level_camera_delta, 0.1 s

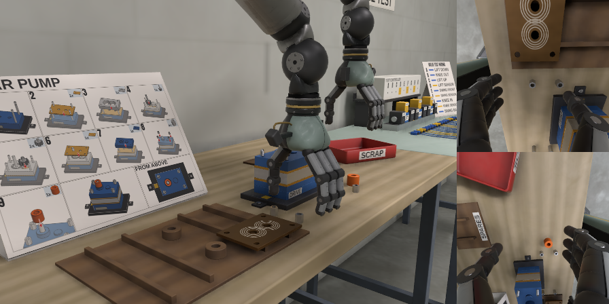R 308 144 1025, 0 100 0, 74 0 -67, 103, tips 0 -61 145, 23 59 147, 0 59 147, -23 59 147. L 128 234 707, 0 100 0, -68 0 73, 103, tips 0 62 145, 23 -59 147, 0 -59 147, -23 -59 147. Base. Camera 287, 0 21 98, 100 1 0

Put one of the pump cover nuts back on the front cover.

R500500500500500500501t500500500i500500500m500500500r500500500 L500500500500500500507t500504501i500487498m500495501r500490498 B500500500
